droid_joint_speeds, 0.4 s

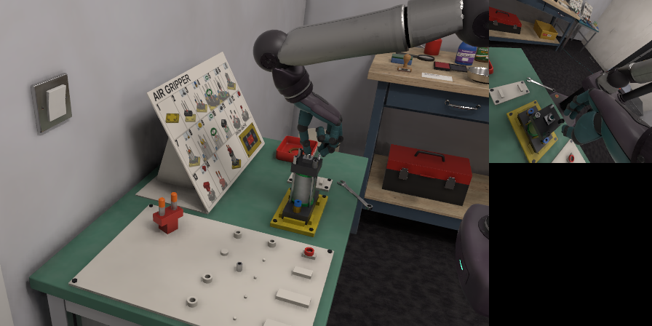R joints -21 32 -23 78 -5 104 150, 474 -16 176, 0 0 -100, -89 -46 0, 17, tips 15 31 125, 24 63 126, 7 63 125, -10 41 66, -22 40 59. Torso joints 634. Base. Camera 344 881 588, 27 -85 -46, -94 -33 6

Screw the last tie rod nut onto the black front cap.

[-0.23, -0.44, 0.23, 0.55, -0.79, -0.76, -1.06, 0.82, 0.000, 0.000, 0.000, 0.000, 0.000, 0.000, 0.000, 0.000, 0.000, 0.000, 0.000, 0.000, 0.000, 0.000, 0.000, 0.000, 0.000, 0.000, 0.000]
